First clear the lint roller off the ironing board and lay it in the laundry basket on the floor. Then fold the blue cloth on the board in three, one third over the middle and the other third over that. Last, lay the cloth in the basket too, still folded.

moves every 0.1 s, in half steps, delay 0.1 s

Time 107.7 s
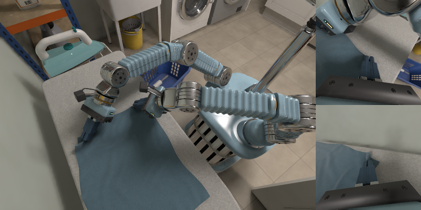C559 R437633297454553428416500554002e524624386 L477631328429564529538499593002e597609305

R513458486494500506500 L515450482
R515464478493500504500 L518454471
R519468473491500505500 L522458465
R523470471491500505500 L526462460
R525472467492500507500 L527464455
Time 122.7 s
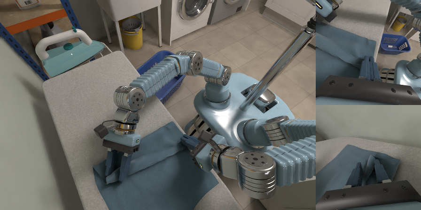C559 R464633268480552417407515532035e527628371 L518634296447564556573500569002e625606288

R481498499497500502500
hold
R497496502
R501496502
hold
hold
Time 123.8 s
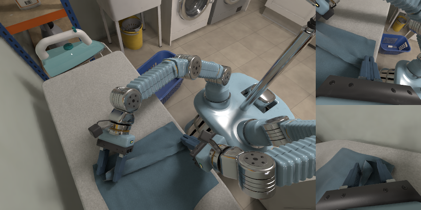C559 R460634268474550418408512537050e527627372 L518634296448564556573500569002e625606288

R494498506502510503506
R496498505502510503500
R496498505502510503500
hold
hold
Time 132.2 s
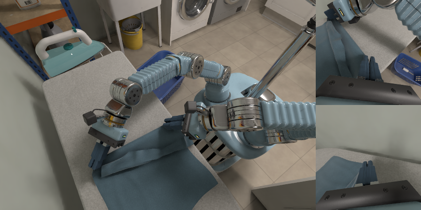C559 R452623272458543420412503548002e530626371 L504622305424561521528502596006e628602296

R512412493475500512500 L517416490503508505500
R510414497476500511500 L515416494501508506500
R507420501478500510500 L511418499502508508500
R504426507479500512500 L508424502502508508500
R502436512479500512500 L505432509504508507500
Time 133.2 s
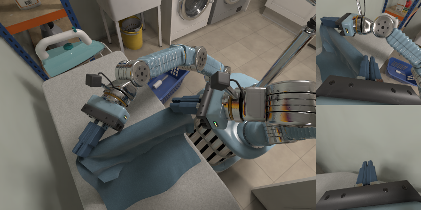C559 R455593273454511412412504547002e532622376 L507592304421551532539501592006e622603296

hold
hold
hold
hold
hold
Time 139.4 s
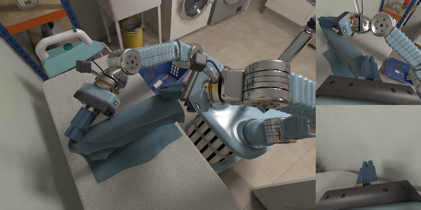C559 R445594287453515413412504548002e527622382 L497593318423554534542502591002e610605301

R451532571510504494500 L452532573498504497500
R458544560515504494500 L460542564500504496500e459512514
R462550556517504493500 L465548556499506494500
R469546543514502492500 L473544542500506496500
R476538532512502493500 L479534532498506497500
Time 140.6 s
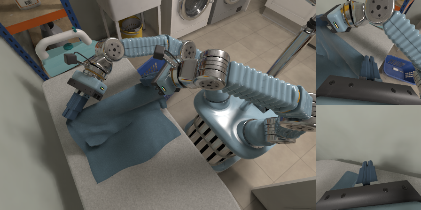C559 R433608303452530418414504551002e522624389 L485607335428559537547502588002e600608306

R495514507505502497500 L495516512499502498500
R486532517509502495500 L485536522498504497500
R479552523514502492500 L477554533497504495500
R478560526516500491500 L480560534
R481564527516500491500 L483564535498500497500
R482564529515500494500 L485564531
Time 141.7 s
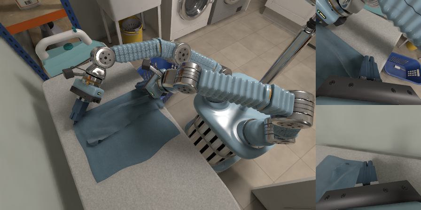C559 R425632314456551426415503553002e518629391 L477631347432564536548502588002e595610309

L504504503499502498500
hold
hold
L504498500500500500500
R502496499
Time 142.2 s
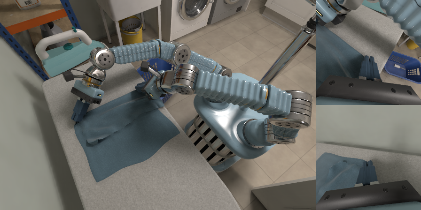C559 R425633314456553427415503553002e518629391 L477633348432564536548502587002e594610309

hold
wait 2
R502498499501500502514 L503498501500500500514
R502498499501500502520 L503498501500500500520
R501496497 L503496501
R502488499500500500508 L504488500500500500508
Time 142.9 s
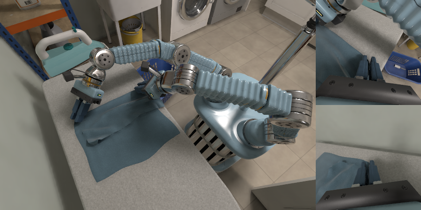C559 R425633314456553427415503553022e517629390 L477633348432564536548502588022e594610309

R506474506 L506474499
R511462512 L508460498
R520460512498498501500 L514452488502500499500
R529464507499498503503 L521450472502498499504
R542460502500496504500 L534446451502498499500
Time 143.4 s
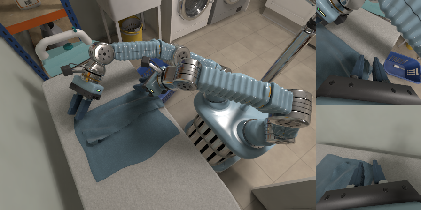C559 R427627316456552427415503553029e519628390 L479626346432564536548501588030e595609309

R556454498500494504500 L549444436502498499500
R567456492502494503500 L558454424502498499500
R573464487503494501500 L562470419502498499500
R573470480503492501500 L565480415
R571476476502492499500e528474517 L567484414500498500500
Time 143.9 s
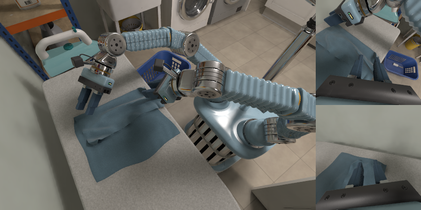C559 R441618314458552425413500549029e529617397 L491616329432564536547500588030e608605301

R570480470503494498500 L565488415
R568486466503494498500 L564492418
R556492469 L552496434
R537496479502496499500 L538498453
R519496489 L520500478
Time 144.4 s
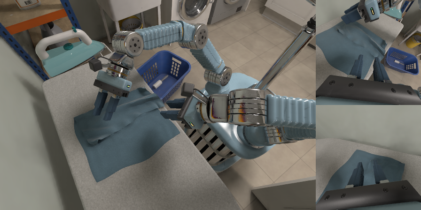C559 R456615306462554425411500545029e535612398 L505614310432564535546500589030e621603295

hold
hold
hold
R502500483498498501500 L506502494500502500500
R503506464498496501500 L508508486500504500503
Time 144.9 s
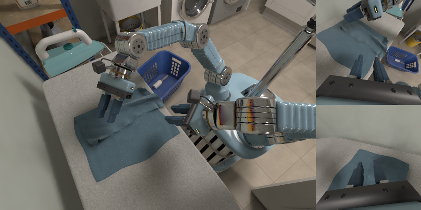C559 R457615305463554424410500544029e535612397 L507615308432564536546500589030e622603295

R503514441497494502500 L512518480500510500500
R503518432497494502503 L512526480501512502494
R502526426497494502500 L512530480501516502500
R500528427497494502495 L509530483501516502500
R496532427494492501500 L506534490500516500500
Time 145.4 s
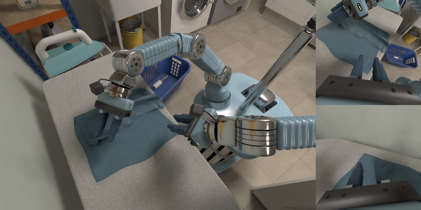C559 R457621288467552421408500539027e530618385 L509621303436563543555500583027e623604292

R493534430494492501500 L503536496500514500500
R492540433 L500540500500512500500
R495540438498496501500 L497538502500508500500
R497534454 L497528504500504500500
R496526468 L497518504
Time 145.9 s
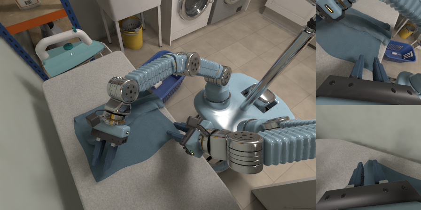C559 R455631272470550419406500534027e525629372 L508631302440563549562500578027e622605290

R498512485 L499508503500502500500
R500504496
hold
hold
hold
R501502502 L501502502
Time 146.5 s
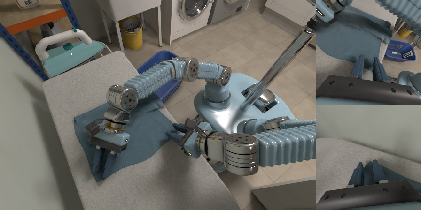C559 R455633270470550418406500534027e525631370 L508632303440563549563499578027e621606290

R500506500 L500508504
R500508500 L500510504
R501504502 L502508503
hold
R501500502 L501502502
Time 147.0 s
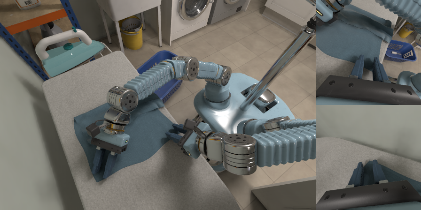C559 R454635270470549418406500535027e525630371 L508634303440563549563500578027e622605290

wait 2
R503502501500500500494 L500502500500500500494
R504502500500500500490 L500502500500500500490
L499502498
R504502500503500501494 L498502497499500498494
L498502497
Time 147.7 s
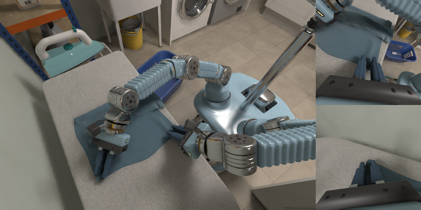C559 R455635270470549418406500534012e525630372 L508634303439562549563500578013e622606290

R505502502502500499497 L496502497499500498497
L496502497
R504502500500500500497 L496502497500500500497
R506504499 L498502497
R504504500500500500505 L499502498500500500505
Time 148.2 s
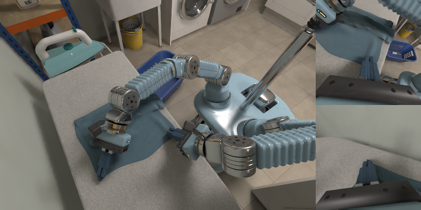C559 R456635269470549418406500535002e525629373 L507634302440563549563499578002e621606289

R504504500502498499500 L499502498
hold
hold
R502504499502500499495 L500502500499500498495
hold
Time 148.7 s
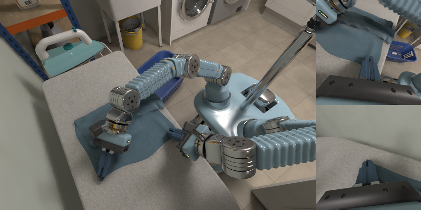C559 R456635269470549418406500534003e525629372 L507634302440562550563499578003e620606289

R502504499
L500502500
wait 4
L500494500
L500488500498500501520
L499486503498496501500
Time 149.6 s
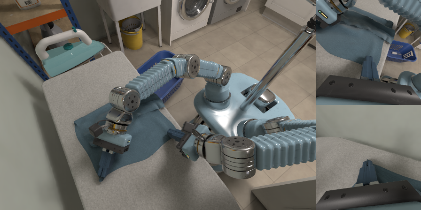C559 R456635269470549418406500534002e525629372 L506634301440563549563499578005e620606289

L500488504500494500537
L499494503500494500500
hold
hold
hold
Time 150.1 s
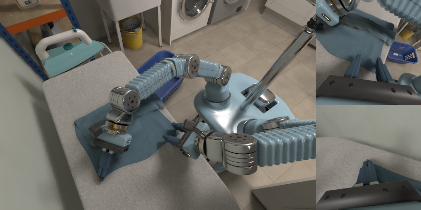C559 R456635269470549418406500534002e525629372 L506633302438563547560500580042e621606290

hold
L499502503500510500503
L497508504500518500500
L497512502
L498508501500506500500
hold
L501502502
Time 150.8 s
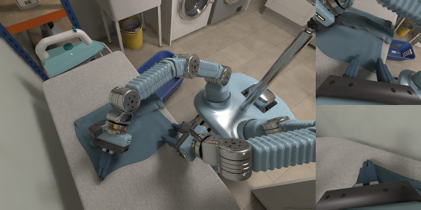C559 R456635269470549418406500534002e525629372 L506634302442563552567500575045e618607288

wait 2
L500502500499500498493
L499504498499500498490
L498504497500500500492
L495504496500500500490
L495504496
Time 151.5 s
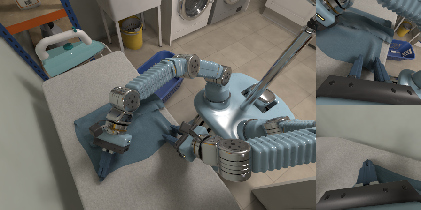C559 R456635269470549418406500534002e525629372 L505634301442562552567500574026e617607288

L495504496499500498494
L495504496
L495504496499500498494
L495504496
L498504497499500498495
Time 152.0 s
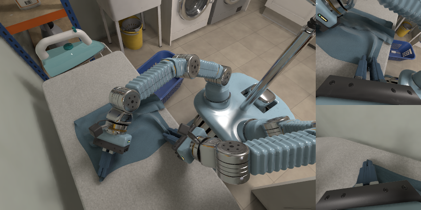C559 R456635269470549418406500534002e525629372 L504634300442563553567499574014e616608288

L497504495
L497504495500500500495
L495504496
L496502497
hold
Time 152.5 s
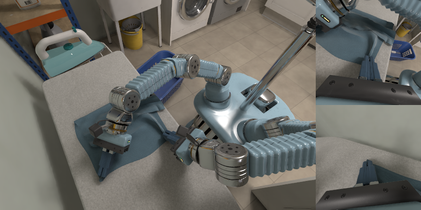C559 R456635269470549418406500534002e525629372 L503634300442562553567499574003e615608287

hold
hold
R500484504498500501500 L498480501497498499500
R497466511495500503500 L495456503496498497500
R494450517490500503500 L492440514
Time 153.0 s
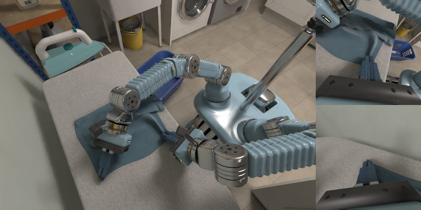C559 R456634270470549418406500534002e526629373 L502632299442563552567500574003e613608288

R489448522489500504500 L489442522499500498500
R486450528489500504500 L483442528499500498500
R481452536489500504500 L479444532
R478454542488500502500 L473446542497500499500
R474460544489500501500 L471454551497500499500
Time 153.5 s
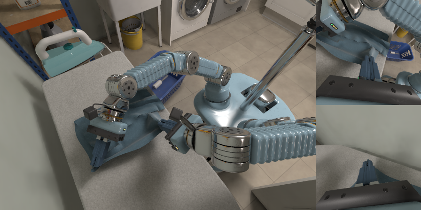C559 R452622276469540414406500534002e524627378 L498619305443565551567499574003e604610292

R471468546487502498500 L467462555498500497500
R468472550488504495500 L463470557
R465480552489504492500 L463478560499500498500
R465488552492504491500 L463486560
R465496552492504491500 L463496560497500499500
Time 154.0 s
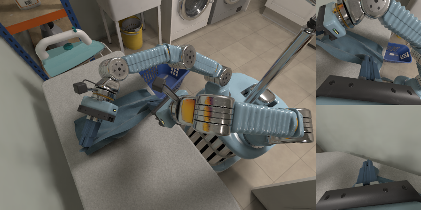C559 R444616288468533411407507536002e521627385 L490611319445567550567499574003e588615301

R468500553494504490500 L460504559
R470510549496504489500 L463514560499500498500
R471516546499504489500 L464522559499500498500
R473524542500504488500 L466530554e449544540
R477528540502504487500 L468534550499500498500e467530530
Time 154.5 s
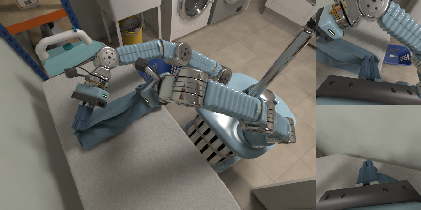C559 R436618300468532411409517539002e518629391 L480614334446569549567500575003e573626313

R480534534505504488500 L474540540499500498500e500498509
R485534527508504489500 L481542536e522476494
R492536518508504489500 L488542523497500499500e527474487
R493532513508504489500 L494538515e523480487
R498520508 L501522506e515486489
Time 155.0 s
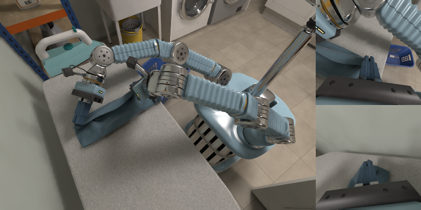C559 R431627308469539413413524542002e516630394 L474625343447570548567500574003e576622313

L503508501e506496494
hold
hold
hold
hold
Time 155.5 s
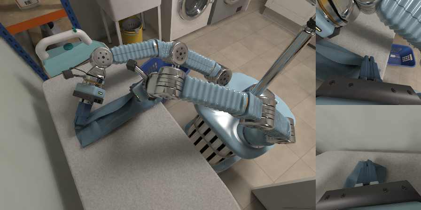C559 R431629308469541414413525543002e516630394 L474627343447570548567500574003e577621313

hold
R505496497
L503496498
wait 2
L504498500
hold
R505490497498500501500 L506490494501500502500
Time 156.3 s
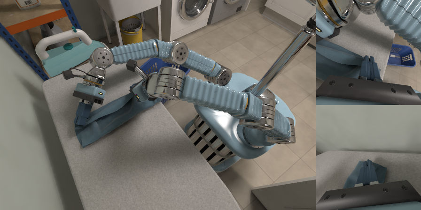C559 R431629308469541414413525543002e516630393 L474627343447570548567500574003e578621313

R509476492497500506500 L509476488504500503500
R518460483492498511500 L518456474506500506500
R526450472493496516500 L529438461508500509500
R530450460494494517500 L536432445508500509500
R534452451496494518500 L542440435
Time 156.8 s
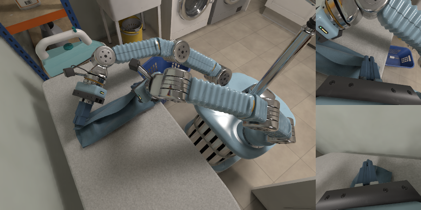C559 R434622304468535412411520541002e518628392 L477619337444566550567500574003e581619308

R539464446499494514500 L544456432
R541476443501496513500 L546474435
R540488445504496511500 L546492440
R538496449506496510500 L546506442498500497500
R534502454505496509500 L542520444
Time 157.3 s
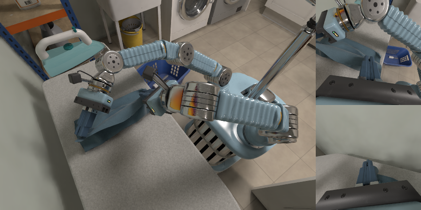C559 R443616291468532411407509537002e521626386 L487612322443564551567500574003e591614299

R528506459507498508500 L535530453495500496500
R523504471506498506500 L528534464
R515504482505498504500 L519530473
R500500504500500500500 L507514496
R484488532494502494500 L486488524
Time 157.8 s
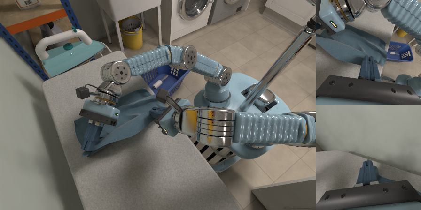C559 R448618283468535412406503535002e523626382 L494619311444567550567500575003e600611294

R467484555491504491500 L468476553
R458490567490504490500 L458484565
R455506567492506486500 L458502567
R457518563496506484500e474518531 L460520564500500500500
R461530556500506484500 L465532556
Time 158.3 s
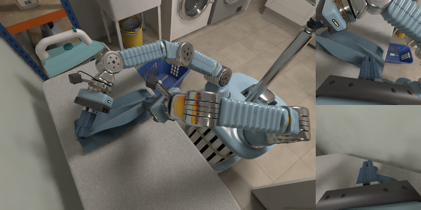C559 R439617296468532411409514538002e519627390 L486618324445567550567500574003e589615302

R464540550505506484500 L469538547499500498500
R473546538506504485500 L478538535
R484546525507504487500 L486538528497500499500
R493534516506502490500 L495528516
R499512507504502495500 L499512507
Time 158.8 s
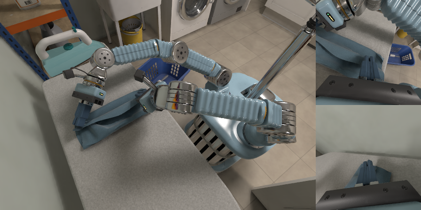C559 R432628306469538413413524542002e516630394 L479628335446568549567500574003e587616305

hold
hold
hold
R503496498500500500515 L503498498500500500507
R503496498500500500508
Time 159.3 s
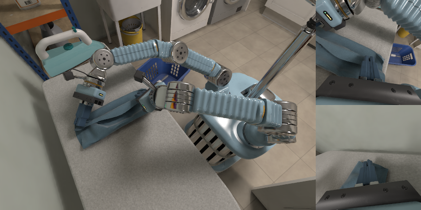C559 R431629307469540414413524543008e516630394 L479629335446568549567500574004e587616305

hold
L503496501
R503494501500500500514 L503494501500500500515
R503492501 L503492501
R504486500500500500510 L502488499500500500505
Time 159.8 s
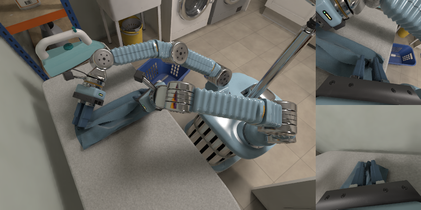C559 R431629307469540414413525543023e515631393 L479628335446569549567500574024e586616305

R504478500 L503480501
R504470500500500500504 L503472501500500500504
R503468501 L504468500
R507472496501500502503 L504472495500496500500
R512484489505502504500 L510480490501488502500
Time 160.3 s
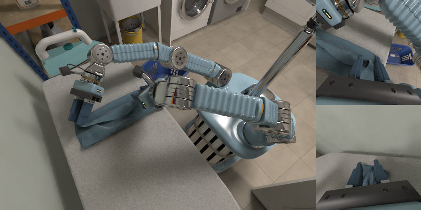C559 R431623307469540414413524543035e514634387 L479623335446569548566500575032e584617307

R522490483508504507504 L515488482501480502507
R530492476511506512500 L520490475501470502500
R535492476514506513505 L523492471501464502504
R536492475514506513500 L526492469501464502500
R536492475514506513504 L524492466501464502505
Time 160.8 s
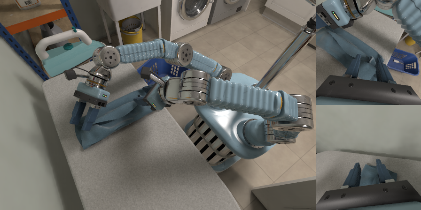C559 R438621301462545420413513548044e521626388 L483621329435568534546500589043e597609306

R535492473515506515500 L523492467501462502500
R531492473514506513500 L521492472501466502500
R523492480509506509500 L518492479500474500500
R515494489506504506500 L511492487498484501500
R509496495 L506494494
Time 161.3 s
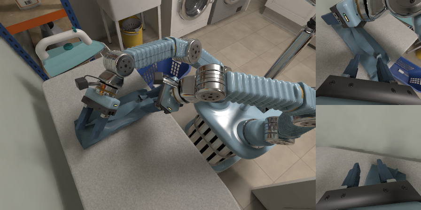C559 R444620296454549426415500553048e528620386 L487620322428567518523499597048e606604308

R504498500501500502505 L504496500500498500505
hold
hold
R503494501500500500497 L502496499500500500497
hold
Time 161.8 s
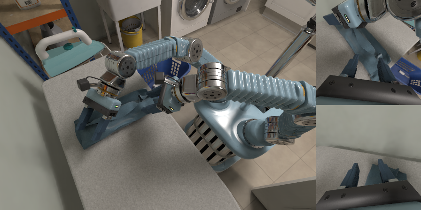C559 R444620296454549426415500553051e528620386 L487620322428567517522499598050e607604308

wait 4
R501498502 L502498503
hold
hold
hold
R502520499502498499503 L491518496500498500500
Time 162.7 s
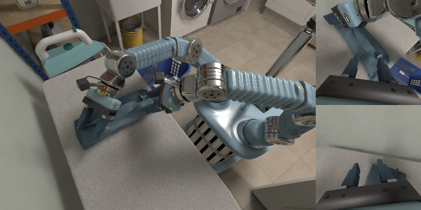C559 R444621296454549426415500553050e528620386 L487620323428567517522499597050e607604308

R502542499504498500496 L478540494502494499505
R502556499506498499500 L473556492502492499500
R504550500507498501500 L476552495503492501497
R504540500 L489542497e493500508
R503530501 L497530499e499498510
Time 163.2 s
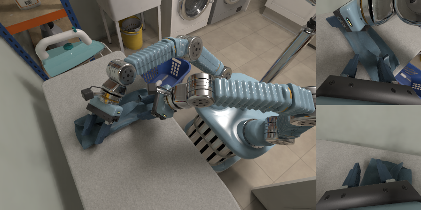C559 R444632295455553428414498552046e528619389 L482632321427567514517498598052e604605309

R504518503 L503516501e500498509
R502510503 L503508501e499500507
L503504501e496500505
hold
hold
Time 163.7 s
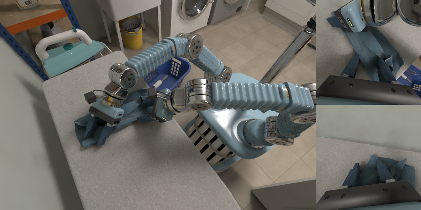C559 R444634296455552427414497551046e528618390 L482634321427566514517497598052e605605311

hold
R499504503501500497494 L499500503499500498493
R497504504501500497489 L497500504499500498487
R497504506 L495502503
R497504506502502499483 L494502501497500499490
R495504507 L494502501499500498490
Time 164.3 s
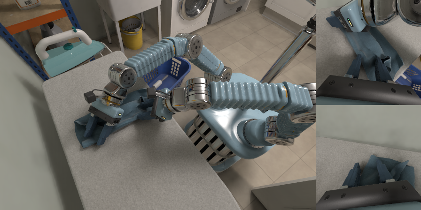C559 R443634297455552427414498551037e528619391 L481634322427567515517497598032e604605311

R501504502502500499490 L496502500500500500496
R501506502 L495502503e491502509
R501506502501500497496 L495502503498500501492e490502515
R499506503 L493502504e489502513
R499506503501500497493 L494502501499500498494
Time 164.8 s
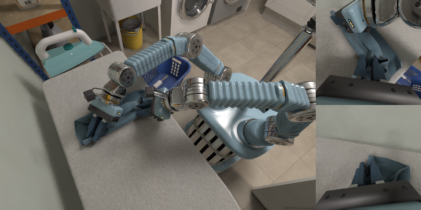C559 R442634298454551428415497552017e528619391 L480634323427567515517497598018e602605313

R497506504 L495502503
R497506504503500498496 L497502502499500498496
R496506505 L495502503
R494506506 L494502506
R494506506502500499500
